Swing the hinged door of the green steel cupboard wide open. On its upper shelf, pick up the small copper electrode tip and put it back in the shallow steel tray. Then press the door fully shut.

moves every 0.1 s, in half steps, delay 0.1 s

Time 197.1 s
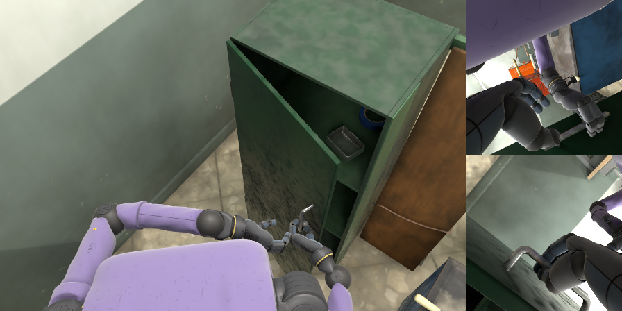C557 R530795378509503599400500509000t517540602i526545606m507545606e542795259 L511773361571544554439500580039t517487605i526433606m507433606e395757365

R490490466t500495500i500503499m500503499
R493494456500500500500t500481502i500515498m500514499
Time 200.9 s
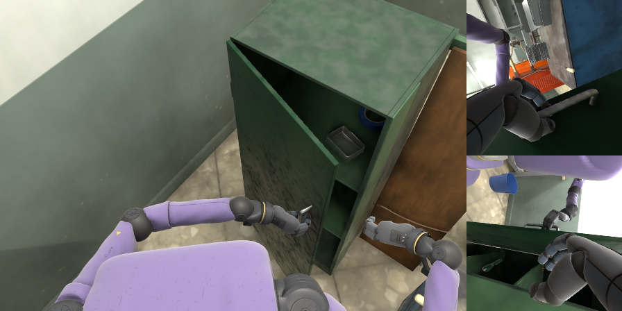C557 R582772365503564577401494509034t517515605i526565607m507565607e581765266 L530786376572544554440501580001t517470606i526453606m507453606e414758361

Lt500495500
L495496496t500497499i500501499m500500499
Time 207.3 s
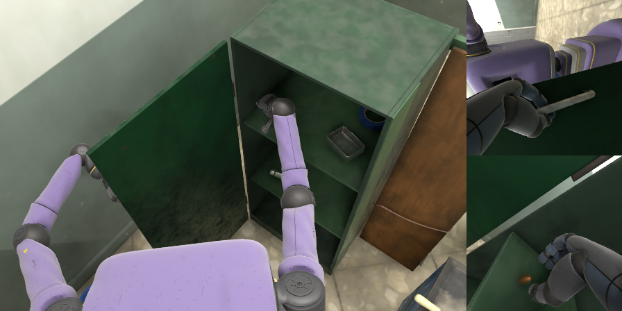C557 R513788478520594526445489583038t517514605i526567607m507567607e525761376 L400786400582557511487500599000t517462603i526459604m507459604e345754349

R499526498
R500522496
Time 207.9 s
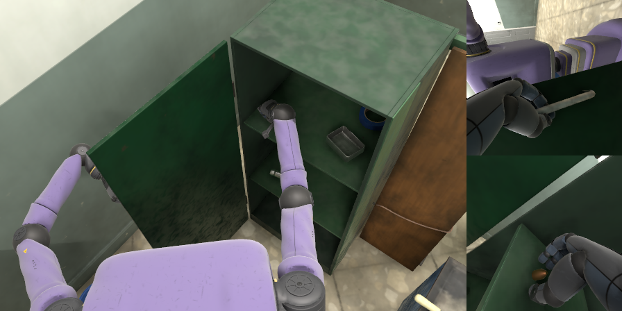C557 R513796479520595525447489584038t516513605i526567607m507567607e524761376 L400786400582557511487500599000t517462603i526459604m507459604e345754349

hold
Rt501506501i500494500m500494500
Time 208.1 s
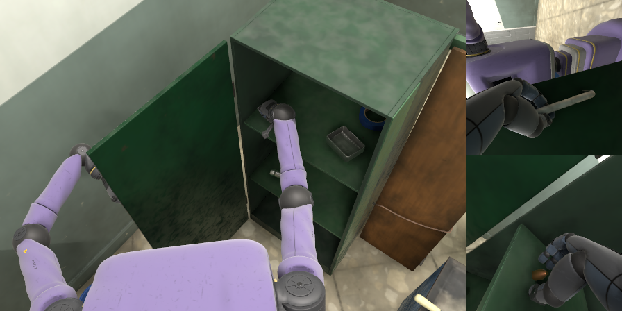C557 R513795479520595525447489584038t516513606i526567607m507567607e524761376 L400786400582557511487500599000t517462603i526459604m507459604e345754349

R502500495t501512500i500488500m500488500
Rt501512500i500488500m500488500
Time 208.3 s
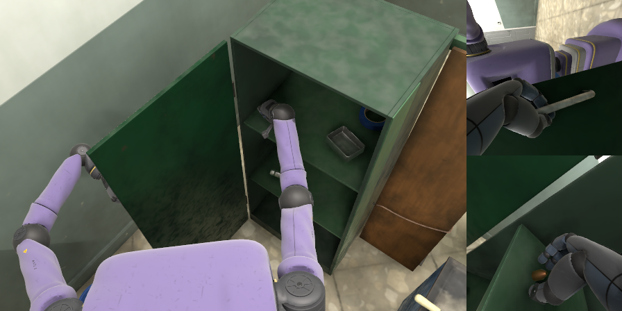C557 R513795479520595524447490584029t516517606i526561607m507561607e524761376 L400786400582557511487500599000t517462603i526459604m507459604e345754349

Rt501505500i500498500m500498500
Rt501506498i500497498m500499499
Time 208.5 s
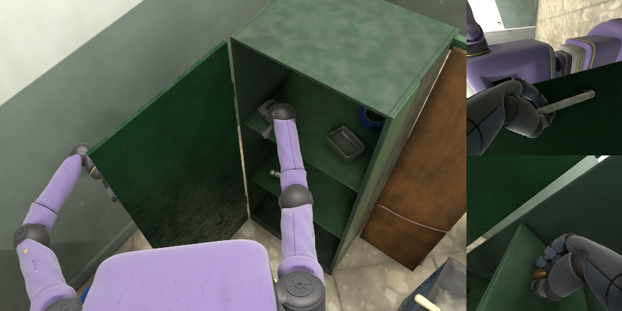C557 R513795479520595524447490584018t516522606i526556607m507556607e524761376 L400786400582557511487500599000t517462603i526459604m507459604e345754349

Rt502512496i500493497m500496498
Rt502518495i500487496m500493498
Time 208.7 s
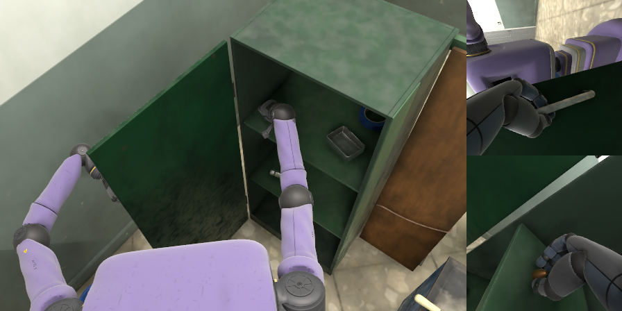C557 R514796479520595524447490584013t517527605i526555605m507555605e524761376 L400786400582557511487500599000t517462603i526459604m507459604e345754349

hold
R499494494t501507498i500494498m500498500
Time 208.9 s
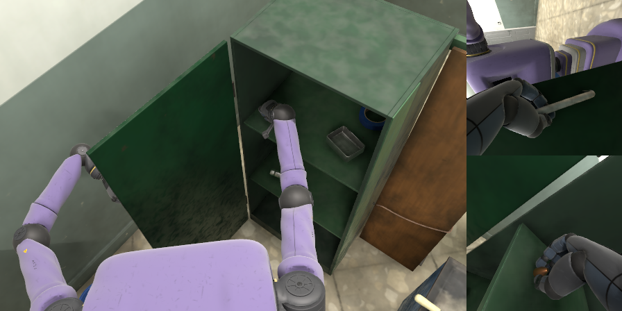C557 R513796479520595524447490584008t516530604i526553605m507553605e524761376 L400786400582557511487500599000t517462603i526459604m507459604e345754349

R501482493
R502470492t503506498 Li500520485
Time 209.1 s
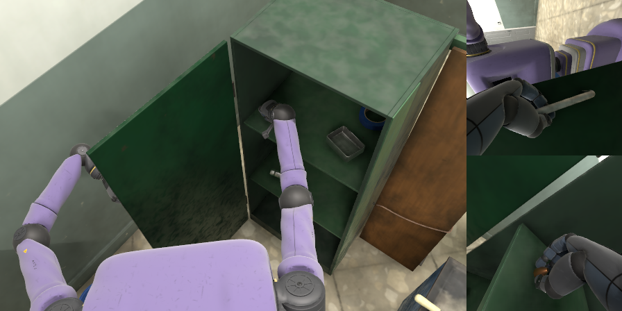C557 R514795478520595524447490584008t515529604i526553606m507553606e524761376 L400786400582557511487500599000t517462603i526459604m507459604e345754349

R517460486501504497500t503508498i500493498m500497499
R536462478499510494500
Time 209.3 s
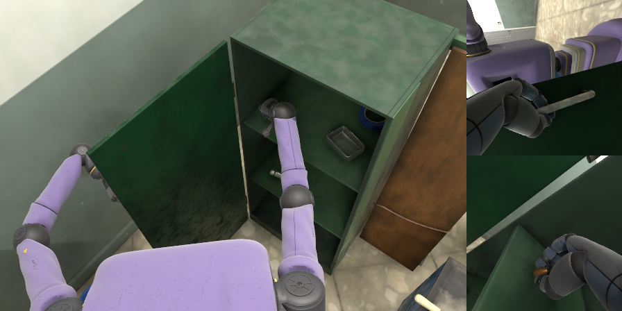C557 R514792478520595524447490584008t516529604i526553606m507553606e525761376 L400786400582557511487500599000t517462603i526459604m507459604e345754349

R566468466497518490500
R587474456496522489500
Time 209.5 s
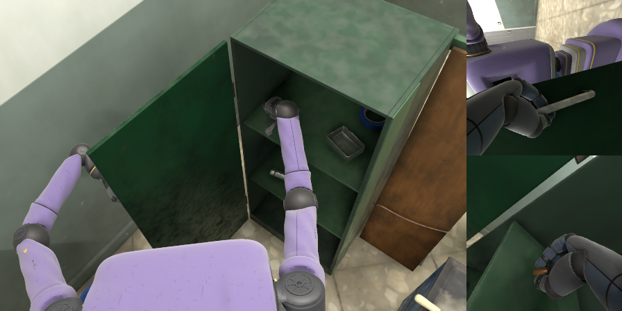C557 R522788475525594522452493588008t516529604i526553606m507553606e530765374 L400786400582557511487500599000t517462603i526459604m507459604e345754349

R597476448496524489500t503510497i500492497m500496499
R597476448496524489500t503512497i500491497
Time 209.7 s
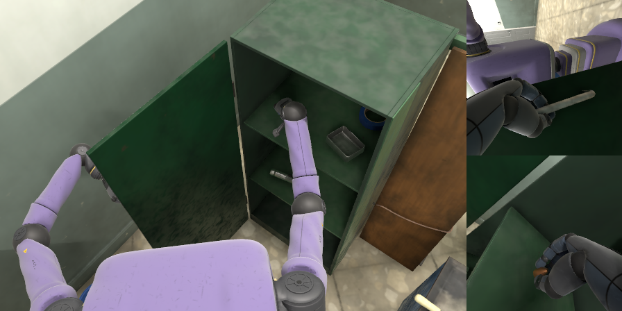C557 R532786469531593518460496592008t516529604i526552606m507552606e536768371 L400786400582557511487500599000t517462603i526459604m507459604e345754349

R597478448495524491500t504513495i500490496m500495498
R597478448495522491500t504512497i500492497m500496499
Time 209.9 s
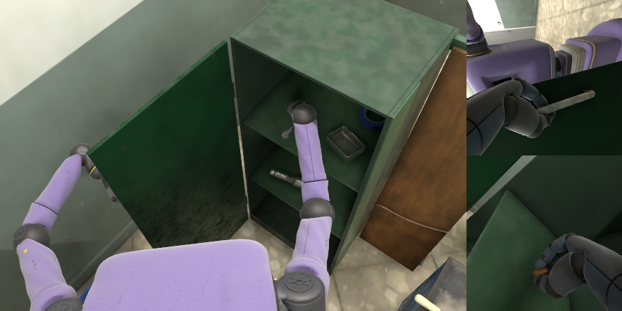C557 R540784466535593515466498594007t516529605i526552606m507552606e539770370 L400786400582557511487500599000t517462603i526459604m507459604e345754349

R592480448493522492500t503508498i500494498m500497499
R589484450493522495500
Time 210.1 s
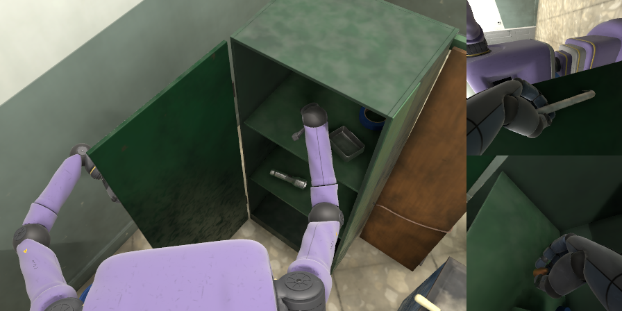C557 R551783460538592510474500596007t516529605i526552606m507552606e544771367 L400786400582557511487500599000t517462603i526459604m507459604e345754349

R587488451493520495500t503507498i500495498m500498499
R584490453493520495500t503506498i500496498
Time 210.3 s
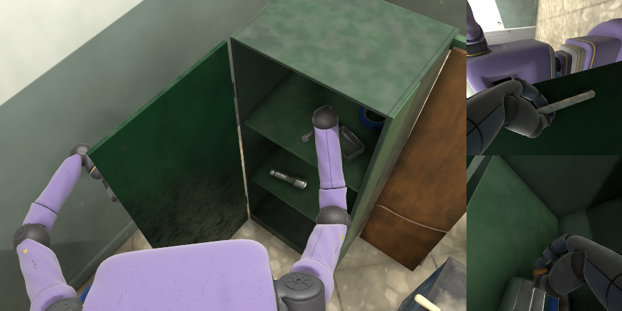C557 R561781455540591504482503598008t516529605i526552606m507552606e549772365 L400786400582557511487500599000t517462603i526459604m507459604e345754349

R575496458492518498500t503505498
R563500465493516499500t503504499i500496499
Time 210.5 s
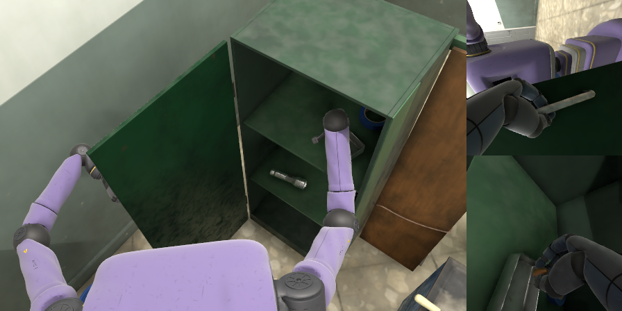C557 R572781449542591498490507599008t516529605i526552606m507552606e556771361 L400786400582557511487500599000t517462603i526459604m507459604e345754349

R536500478t503506498i500496498
R511496491499504498500t503509498i500494498 Lt504472483
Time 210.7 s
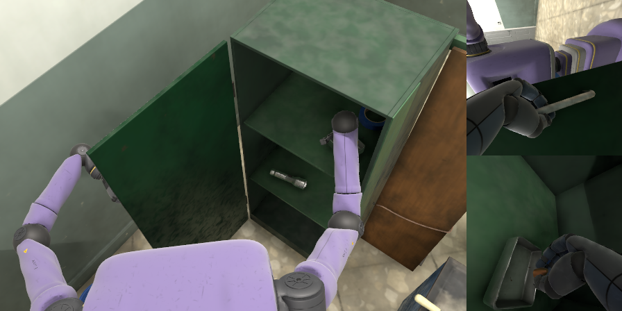C557 R576781447542591495494509599009t517528605i526552606m507552606e557771360 L400786400582557511487500599000t517462603i526459604m507459604e345754349

Rm500497499
Rt503510497i500493497
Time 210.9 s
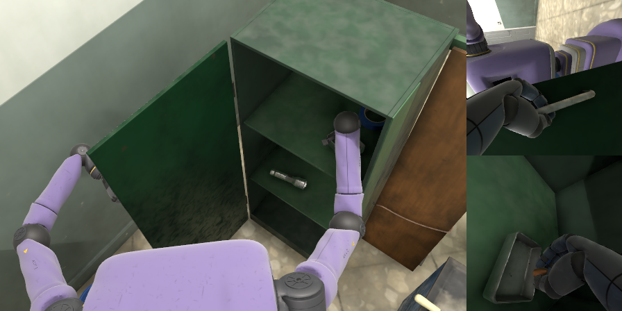C557 R577781447542591494495509599008t517529605i526552606m507552606e558771360 L400786400582557511487500599000t517462603i526459604m507459604e345754349

hold
Rt502508498i500494498
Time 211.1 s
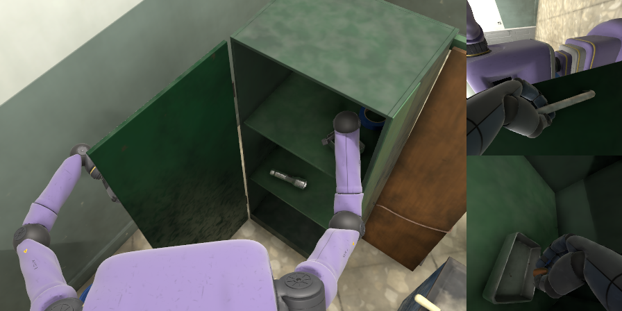C557 R577781447542591494495509599008t517529605i526552606m507552606e558771360 L400786400582557511487500599000t517462603i526459604m507459604e345754349

R496496497
hold
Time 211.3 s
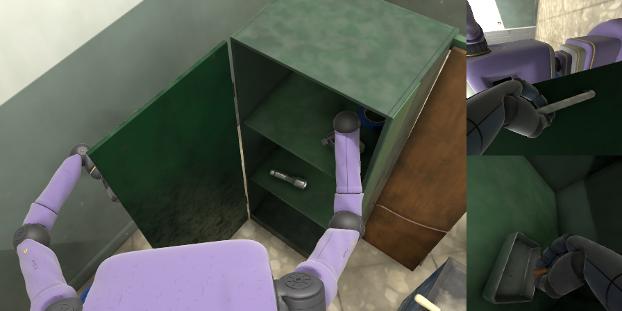C557 R577781447542591494495509599008t517529605i526552606m507552606e558771360 L400786400582557511487500599000t517462603i526459604m507459604e345754349

R496496497t503507498
Ri500495498
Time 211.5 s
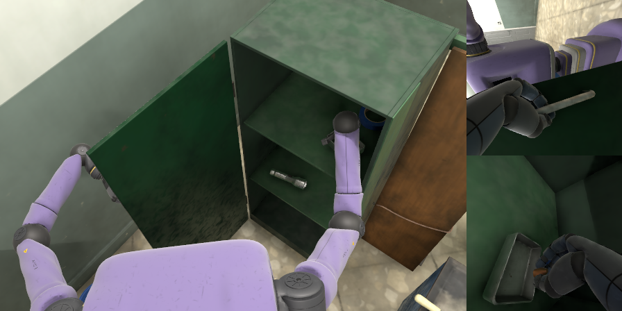C557 R576782447542591494495509599008t517529605i526552606m507552606e557771360 L400786400582557511487500599000t517462603i526459604m507459604e345754349

Rt503506498m500498499
Ri500496498
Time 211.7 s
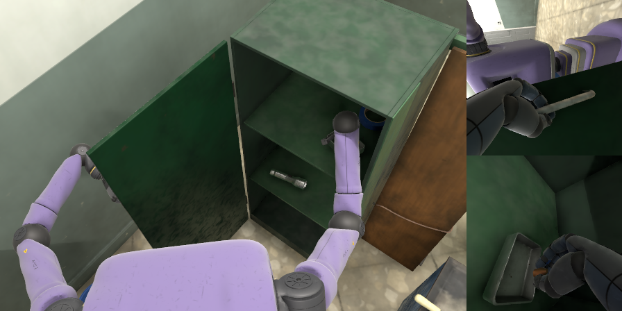C557 R576782447542591494495509599008t517528605i526552606m507552606e557771360 L400786400582557511487500599000t517462603i526459604m507459604e345754349

R494502494t502505499i500496499
R491516491t502506498
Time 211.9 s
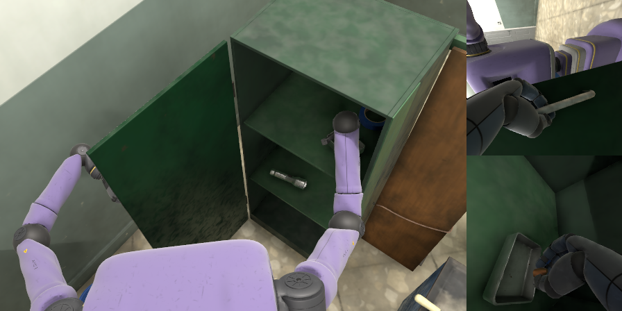C557 R576782447542591494495509599009t517528605i526552606m507552606e557771360 L400786400582557511487500599000t517462603i526459604m507459604e345754349

R491530491t502508498i500495498m500497499
R494538494
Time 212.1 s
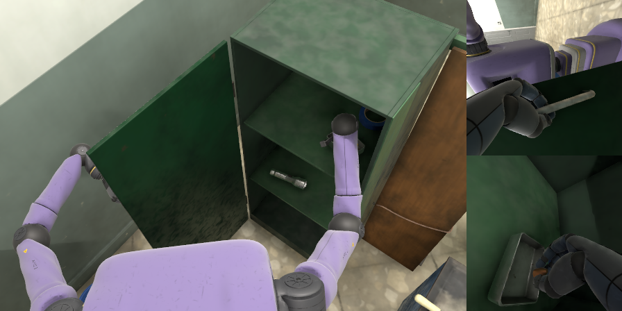C557 R575784446542590494495509599009t517528605i526552606m507552606e557772359 L400786400582557511486500599000t517462603i526459604m507459604e345754349

R497536495
R498530497t502507498
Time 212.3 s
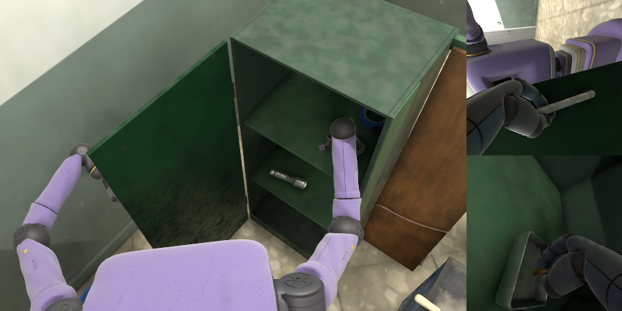C557 R575789446542590494495509599008t517529605i526552606m507552606e557775358 L400786400582557511486500599000t517462603i526459604m507459604e345754349

R498522497
R498516497
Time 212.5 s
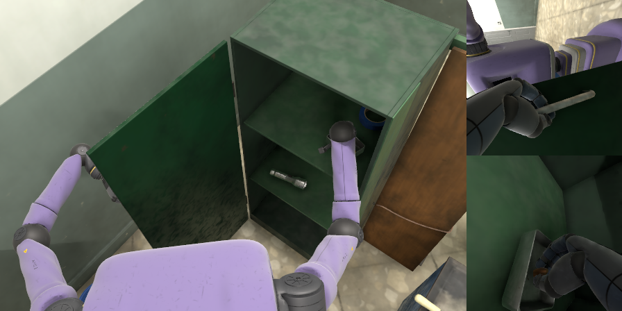C557 R575792446542591494495509599008t517529605i526552606m507552606e557776357 L400786400582557511486500599000t517462603i526459604m507459604e345754349

R498508497
hold
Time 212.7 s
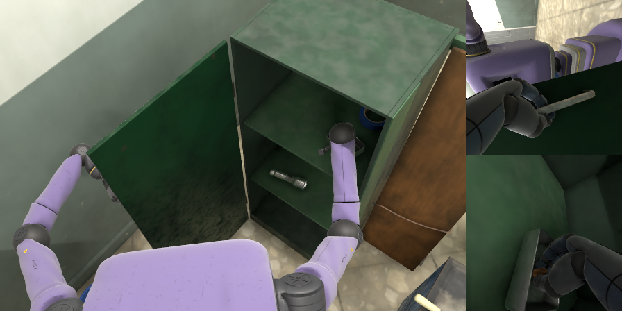C557 R575794446542590494495508600008t517528605i526552606m507552606e557777356 L400786400582557511486500599000t517462603i526459604m507459604e345754349

Rt502509497i500495498
Rt503511497i500494498m500497499
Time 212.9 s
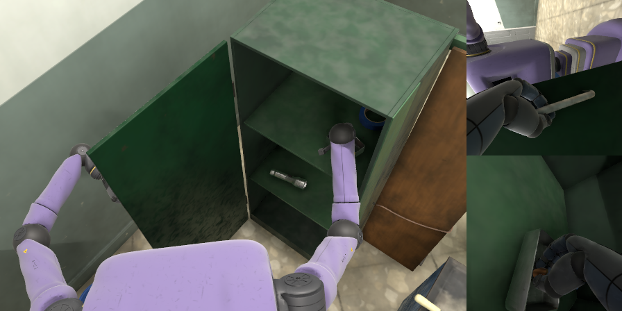C557 R575794446542591495495508600008t517528605i526552606m507552606e557777356 L400786400582557511486500599000t517462603i526459604m507459604e345754349

Rt503513496i500492497m500496499
Rt501506499i500496499m500498500
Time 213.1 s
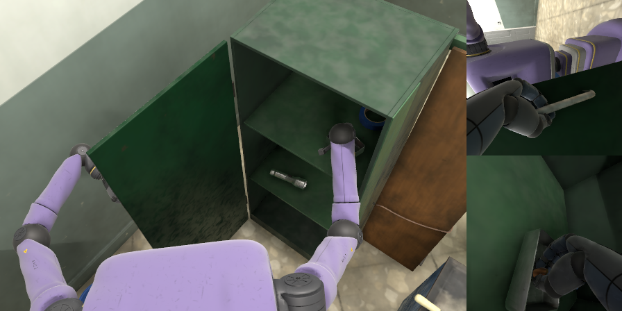C557 R575794446542591495495508600007t517529605i526552606m507552606e557777356 L400786400582557511486500599000t517462603i526459604m507459604e345754349

Rt500499500i500501500m500501500
Rt500498500i500503500m500503500
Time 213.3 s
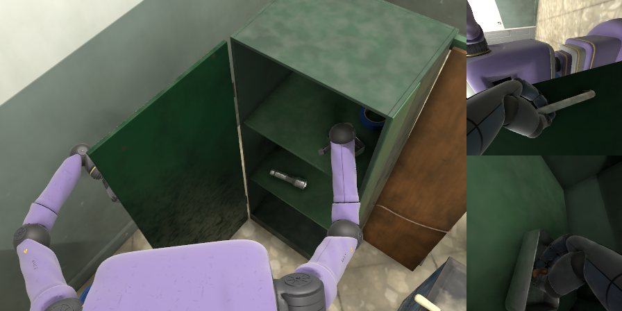C557 R575794446542591495495508600009t516528605i526552606m507552606e557777356 L400786400582557511486500599000t517462603i526459604m507459604e345754349

Rt501496500i500505500m500505500
R498502497t501494500i500507501m500507501
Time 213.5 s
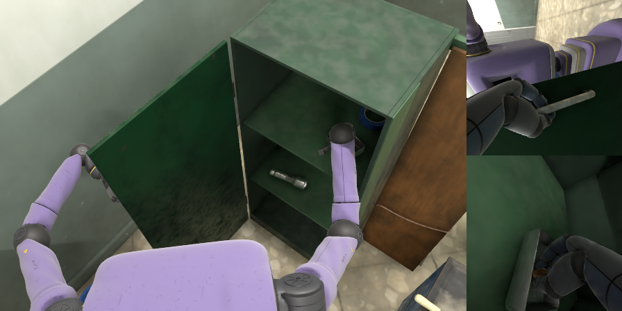C557 R575794446542591495495508600011t516526605i526552605m507552605e557777356 L400786400582557511486500599000t517462603i526459604m507459604e345754349

Rt501494500i500509501m500507501
Rt500496500i500510502
